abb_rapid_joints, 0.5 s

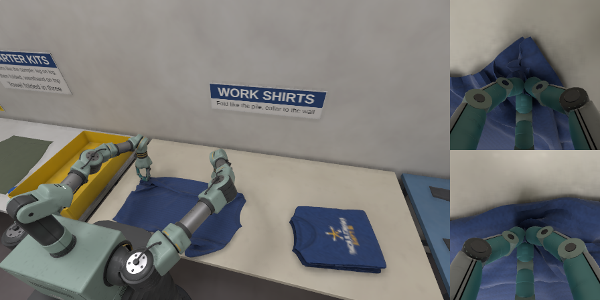R joints 94 29 -117 59 -97 83 -39, 629 -275 33, 0 1 -100, -74 -67 0, 1, tips 0 -8 149, 8 5 149, -7 4 149. L joints 92 11 -125 39 -86 100 -10, 609 185 32, -24 0 -97, 97 0 -24, 2, tips 0 8 148, 7 -6 149, -8 -6 149. Torso joints 328. Base. Camera -148 -550 1045, 72 22 -66, 25 -97 -4
T_ROB_R: MoveAbsJ [93.7,28.7,-117.2,58.9,-96.9,82.7,-39.2], vmax, fine, tool0;
T_ROB_R: g_MoveTo 1.0;
T_ROB_R: Set_thumb [0.0,-8.3,148.7];
T_ROB_R: Set_index [7.7,4.7,148.7];
T_ROB_R: Set_middle [-7.0,4.2,149.0];
T_ROB_L: MoveAbsJ [91.7,10.8,-125.5,38.9,-86.0,99.8,-9.6], vmax, fine, tool0;
T_ROB_L: g_MoveTo 2.4;
T_ROB_L: Set_thumb [0.0,8.5,148.3];
T_ROB_L: Set_index [6.9,-5.6,148.7];
T_ROB_L: Set_middle [-8.2,-6.0,148.7];
Set_torso [327.6];
Set_base [0.0,0.0,0.0];

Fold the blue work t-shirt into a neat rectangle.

T_ROB_R: MoveAbsJ [96.9,28.7,-117.5,59.6,-96.8,85.7,-38.8], vmax, fine, tool0;
T_ROB_R: g_MoveTo 20.0;
T_ROB_R: Set_thumb [0.0,13.2,136.0];
T_ROB_R: Set_index [-17.8,-10.1,129.9];
T_ROB_R: Set_middle [18.4,-10.4,129.4];
T_ROB_L: MoveAbsJ [96.4,15.2,-124.0,49.9,-87.0,94.9,-1.8], vmax, fine, tool0;
T_ROB_L: g_MoveTo 18.0;
T_ROB_L: Set_thumb [0.0,-12.9,135.6];
T_ROB_L: Set_index [-16.5,9.6,130.2];
T_ROB_L: Set_middle [16.6,9.1,130.8];
Set_base [-0.1,0.0,0.0];
